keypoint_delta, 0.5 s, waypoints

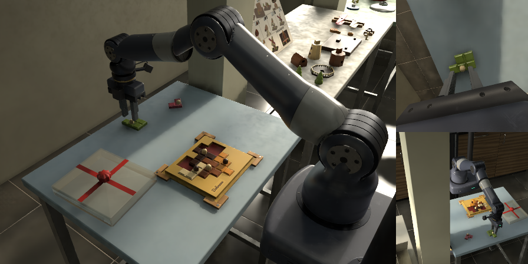R -218 614 910, 0 100 0, 84 0 -54, 32. Base. Camera 660, 0 60 80, 100 0 0

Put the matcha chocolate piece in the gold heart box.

R500519501498500499499501499 B500500500
